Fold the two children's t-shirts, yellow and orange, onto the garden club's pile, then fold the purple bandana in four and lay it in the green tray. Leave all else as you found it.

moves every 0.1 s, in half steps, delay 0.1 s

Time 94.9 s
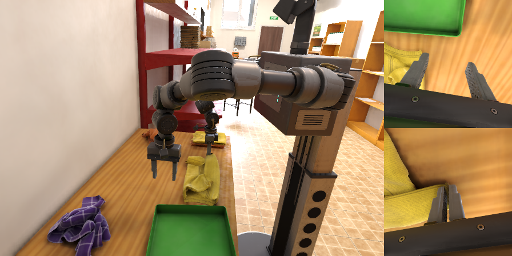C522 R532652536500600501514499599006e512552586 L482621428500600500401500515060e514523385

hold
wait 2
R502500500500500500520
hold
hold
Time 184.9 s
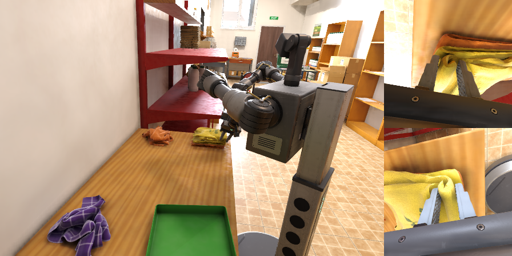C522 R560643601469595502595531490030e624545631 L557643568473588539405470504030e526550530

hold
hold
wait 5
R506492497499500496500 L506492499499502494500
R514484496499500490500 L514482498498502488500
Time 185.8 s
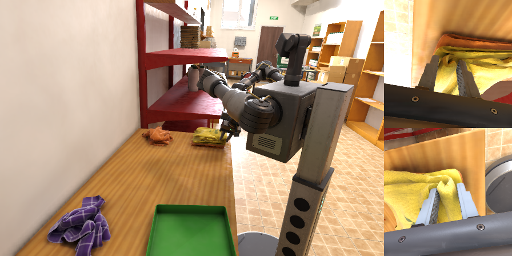C522 R560643601469595501595531490030e624545631 L557643568474589538405470504030e525550530

R514466496497500480500e489476491 L514466496498504482500
R512452496496500474500 L511452490497504476500
R503440495498502474500 L500440486497506476500
R497440490499502478500 L491438477497508478500
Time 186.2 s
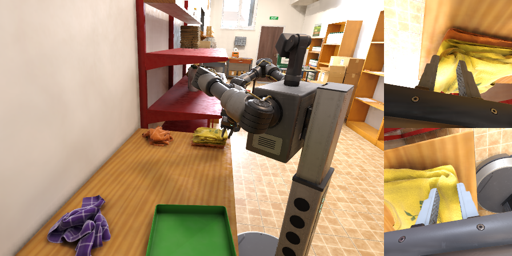C522 R563636600482598500598518489030e622540630 L559636567486592537402483507030e518547526

R490444483499504482500 L479444467498508482500e425468444
R485454478498506486500 L470454458498508484500e425472438
R476464473499508490500 L461466453496510488500
R470472470499510492500 L453474452495512491500
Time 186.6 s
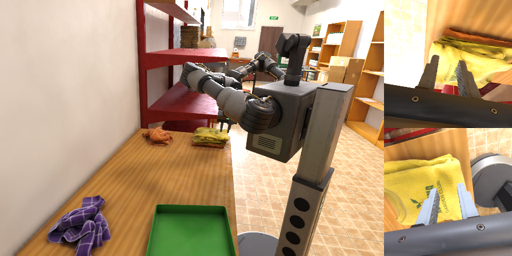C522 R561626597493600499599507486030e615531624 L555626560499593536401494513030e504541516

R465480467499510492500 L449480451495512493500
R461482467499510494500 L449484451495510495500
R461486467499510496500 L449486451495510497500
R463486465500510498510 L445486451496510499510
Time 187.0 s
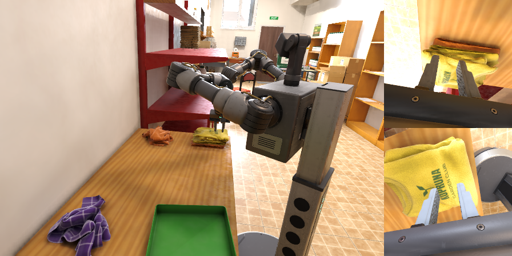C522 R554622591498600499598502479030e606528619 L545622550506594533402499520030e491540502

R462490463500510498500 L443490453496510499500
R460492461502510498500 L441494456494510499500
R458494461502510498500e452492462 L439498456494510501500e462498429
R457494464500510498500e454492462 L439498456494510501500
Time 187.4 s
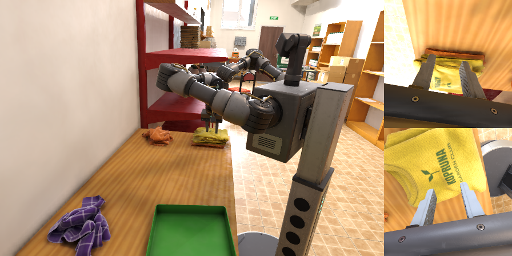C522 R546620583499600500596501472040e597527613 L534620541509595530404501527040e481540488

R459494463500510498500 L441496456496510503500
R458496461500510500500 L443496455496510503500
R463500465500508500500 L450498461494510503500
R468500470500508500500 L455500468494508503500
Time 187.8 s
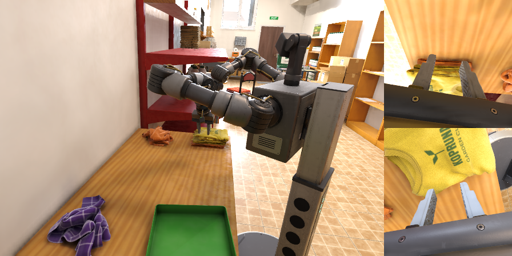C522 R538619576500600500594500466040e588526606 L522619533510596527406500534040e474540473

R477500479 L466502476
R486500486500504502500 L478502485498504500500
R493500493 L489500491
hold
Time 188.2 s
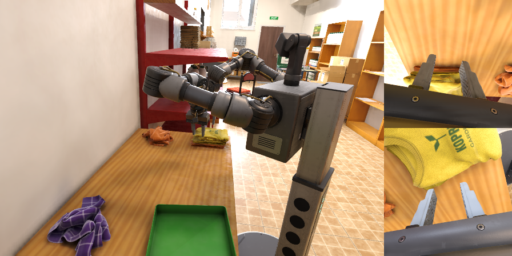C522 R534619572500600500593500463040e584527601 L516619528510596524407501537040e472541465

R500500500500500500500
hold
hold
B500500505
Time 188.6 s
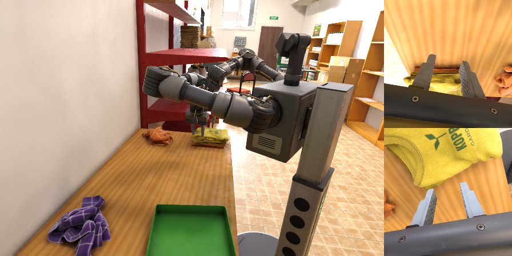C522 R533619572500600500593500462040e583527601 L516619528510597524407501538040e471541465

B500500519
L500500498 B500500537
R497500496 B500500548
B500500548
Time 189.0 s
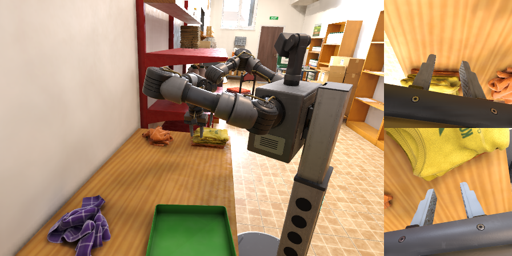C522 R527619566500600500595500469040e577527599 L513619521508597524405501531040e473541457

B500500536
B500500517
hold
R503500506
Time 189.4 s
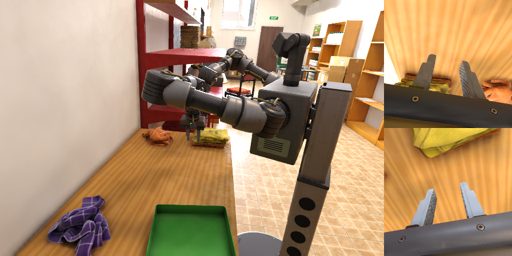C522 R520619557500600500598500478040e564527594 L509619511506596526403501522040e476541441

hold
L500500498
hold
hold
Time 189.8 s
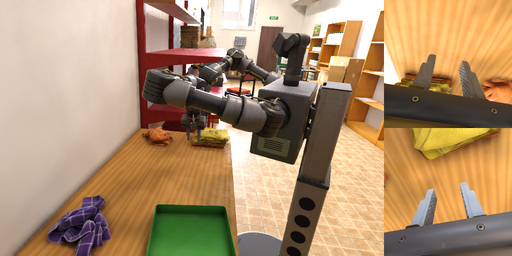C522 R520619557500600500597500478040e565527594 L510619511507597525403501522040e476541442

hold
hold
hold
hold
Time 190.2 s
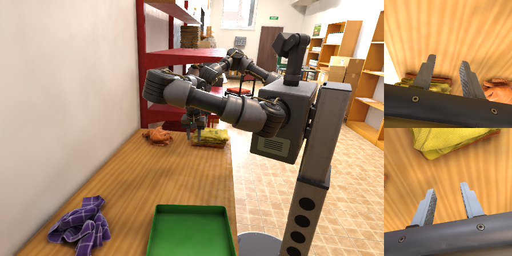C522 R520619558500600500597500478040e565527594 L510619512506597525403501523040e476541442

R495500505500496502500 L497498494
R487500510503490504500 L496498488498502502500
R476500519505482507500 L491496479498504502500
R467500525505474509510 L486494472499506504500
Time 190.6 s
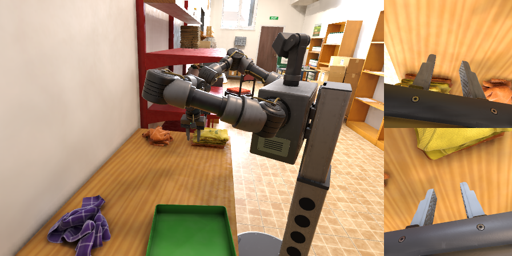C522 R518619559498600501598502482040e565527594 L509619510506597525403500523040e476541441

R458502530508470511500 L483492466497506505500
R454502533510466511500 L483492462497506505500
R452502535510466511500 L483492462496506503500
R451502537510466511500 L483492464496504503500
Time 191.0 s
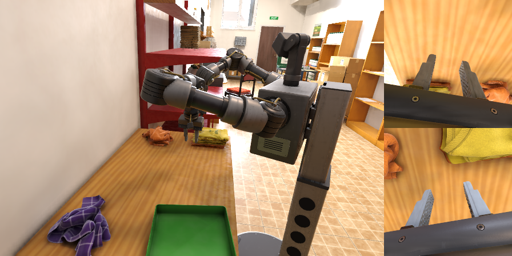C522 R510619565491599505600509503050e564527593 L506618503504597523404498527040e476540435

R451502537512466510500 L483494466497504505500
R453504539514466510500 L481494468499504504500
R453504539514466510500e497498492 L479492469498506502500e509484460
R453504539514468510500e497500492 L479490467e512474458
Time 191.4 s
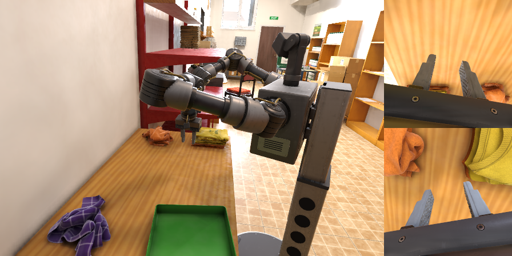C522 R501620572483598509595514527050e563527592 L502616497503598521405496530040e476539428

R455504539514466510500e495502495 L481492466498504502500e510478458
R457508538513466508500 L483492468e506492459
R457512542515466508500 L482492470500504500500e506500459
R456514545517468508500 L482490470500504500500
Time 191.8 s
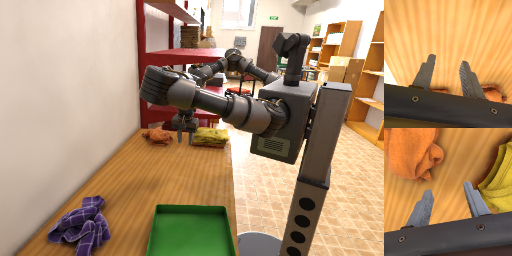C522 R492621580475596513586516549050e562528591 L499615490502598521406495533040e478536420

R456516545517468508500e491528505 L480490471
R455518543517468508500e489538510 L480490471500502502500
R457524542517468508500e490544514 L478490473500502500500
R456526547519468507500e490546512 L478490475500504500500
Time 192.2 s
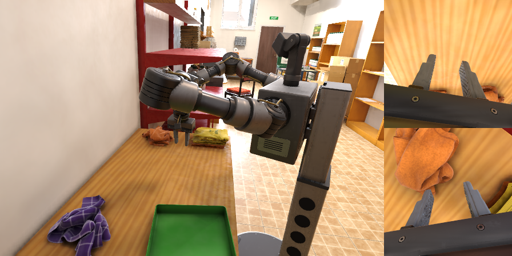C522 R483625588467593517572513568050e560533591 L495613485503598521406495535040e480536412

R456530549521470505500e489550510 L478492475
R456530549521470505500e489552506 L480492474e510496472
R459528542519472503500e489548506 L481492476e515486476
R467524537517476504500e492544503 L485494480e511486480
